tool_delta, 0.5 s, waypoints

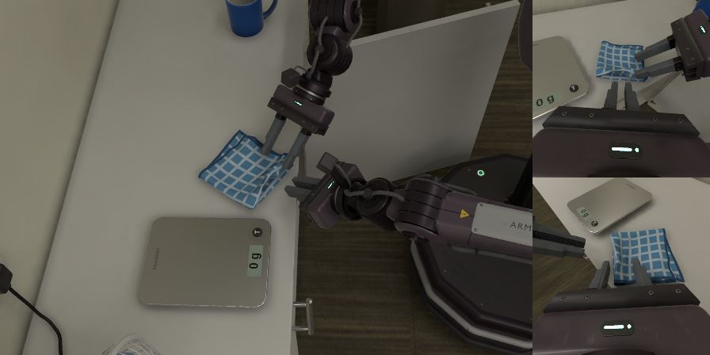R -58 961 675, -50 62 -61, -77 0 64, 41. L -25 947 595, -65 54 53, 62 -1 78, 12. Camera 1734, -7 84 55, 100 8 0

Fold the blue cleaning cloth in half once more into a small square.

R487499509500500500501 L497494538500500500500
